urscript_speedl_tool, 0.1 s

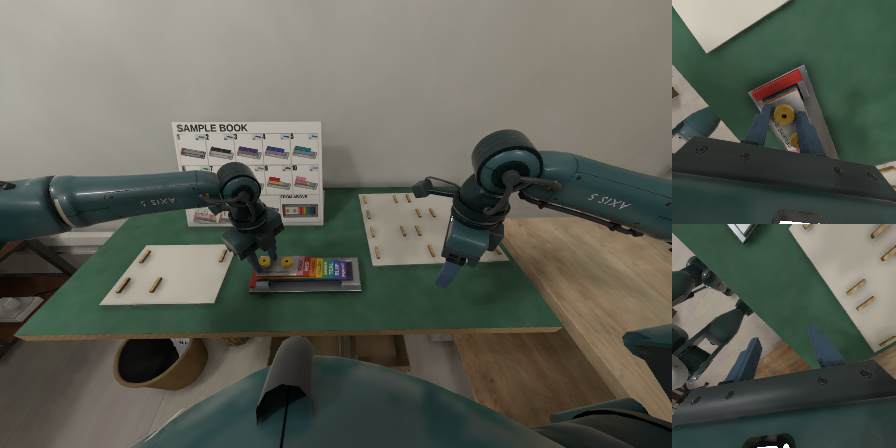R 204 340 251, 0 100 0, 47 0 89, 66. L -165 420 322, 0 100 0, 61 0 79, 35. Base. Camera 1368, 0 68 73, 100 0 0

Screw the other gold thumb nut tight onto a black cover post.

speedl(in_tool([0.000, 0.000, 0.000, 0.00, 0.00, 0.00]), a=5) # right
rq_move(102) # right
speedl(in_tool([0.006, 0.001, 0.000, 0.00, 0.00, -1.90]), a=5) # left
rq_move(173) # left
set_base([0.000, 0.000, 0.00])
